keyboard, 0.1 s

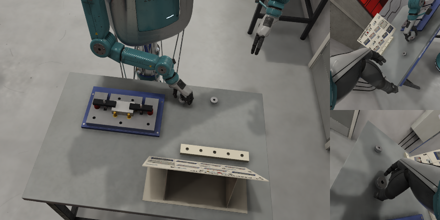R 128 1155 810, 0 100 0, 85 0 -52, 40, tips 15 9 124, 15 84 125, 6 43 74. L 448 921 956, 1 100 0, 41 0 91, 83, tips 15 2 125, 21 -95 126, 4 -96 125. Base. Camera 1180, 3 84 54, 100 -4 0

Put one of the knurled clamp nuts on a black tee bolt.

R> a1 f1 x6 thumb 0 -3 0 index 0 3 0 middle 0 1 2 L> x1
